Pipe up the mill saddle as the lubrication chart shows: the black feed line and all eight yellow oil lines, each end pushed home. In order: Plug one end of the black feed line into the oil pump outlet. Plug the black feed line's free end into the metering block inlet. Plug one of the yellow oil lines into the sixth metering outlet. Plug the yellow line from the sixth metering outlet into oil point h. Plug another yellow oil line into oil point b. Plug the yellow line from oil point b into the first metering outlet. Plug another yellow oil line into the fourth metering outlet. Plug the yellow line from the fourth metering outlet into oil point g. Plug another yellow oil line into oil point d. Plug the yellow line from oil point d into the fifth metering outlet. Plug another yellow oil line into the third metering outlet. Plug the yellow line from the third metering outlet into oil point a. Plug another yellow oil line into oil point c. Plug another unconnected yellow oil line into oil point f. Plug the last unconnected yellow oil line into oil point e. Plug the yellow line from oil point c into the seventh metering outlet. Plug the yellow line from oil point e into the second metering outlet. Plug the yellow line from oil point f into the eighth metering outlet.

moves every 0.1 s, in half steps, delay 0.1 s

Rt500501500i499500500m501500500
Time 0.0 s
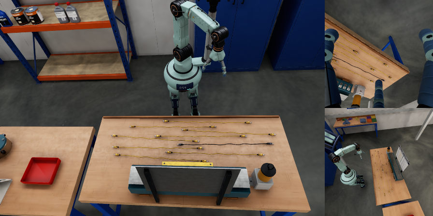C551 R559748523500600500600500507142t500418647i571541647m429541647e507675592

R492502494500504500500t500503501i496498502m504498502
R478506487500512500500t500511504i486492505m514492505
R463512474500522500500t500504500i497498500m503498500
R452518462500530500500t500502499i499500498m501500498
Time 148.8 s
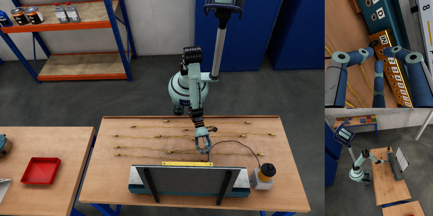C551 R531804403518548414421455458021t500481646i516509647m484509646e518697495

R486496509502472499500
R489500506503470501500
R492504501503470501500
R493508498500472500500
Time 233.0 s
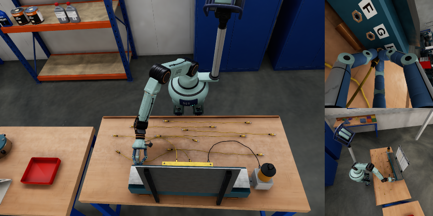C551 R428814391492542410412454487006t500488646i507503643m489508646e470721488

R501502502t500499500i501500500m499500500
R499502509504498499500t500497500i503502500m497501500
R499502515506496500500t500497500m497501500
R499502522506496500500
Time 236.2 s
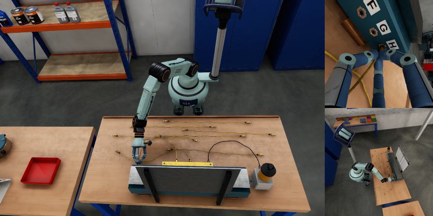C551 R428814394495547412412456482001t500491645i507504645m492504646e470719490

hold
Rt500503499
Ri496498498m506497497
Ri496497498
Rt500504498i495497497m506496496
Rt500501499i499499499m503499498
Rt500495501i505503501m496502500
Rt500491501i509505502m492505501
Rt500491501i509505502m492505501
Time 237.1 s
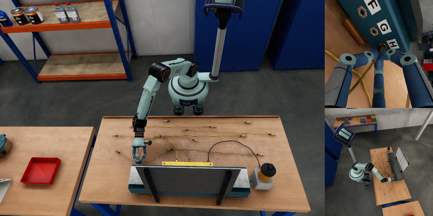C551 R428814394495547412412456482003t500490646i507504645m492505646e470719490

hold
Rt500498500m497501500
Rm499500500
R500498500
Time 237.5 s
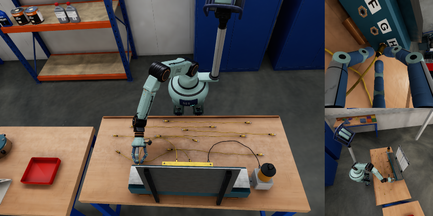C551 R428814395495547412412456482021t500481647i516509647m484509647e470718491

R501490504
R503482508
R502474512
R502470518
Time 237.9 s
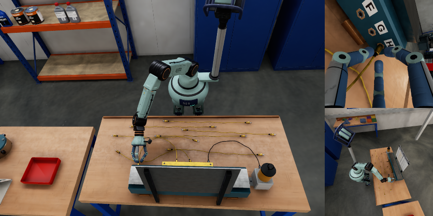C551 R428811396494547412412456482021t500481647i516509647m484509647e471717492

R514468520
R531468521502500499500
R551462528504500501500
R567458537506498500500
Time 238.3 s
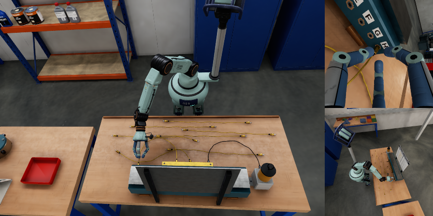C551 R432804401494547412412456482021t500481647i516509647m484509647e474710495

R577464536504496499500
R581478528502492499500
R589492521502486499500
R592500513502482499500
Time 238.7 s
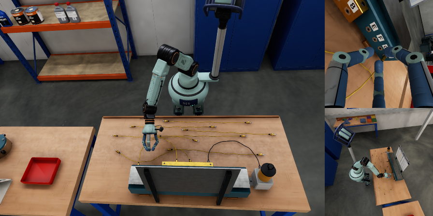C551 R450798408498549413413456477021t500481647i516509647m484509647e484698502

R595504508502480499500
R596504505500480500500
R596504505500482500500
R593506504500482500500
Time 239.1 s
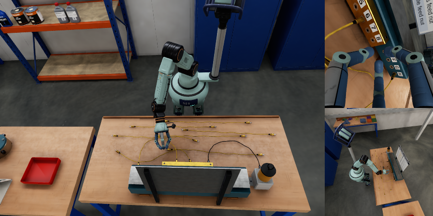C551 R471798410510550414417456465021t500481647i516509647m484509647e491695503

R586518496502482499500
R579530484504482499500
R573540471504482501500
R570546464504482501500
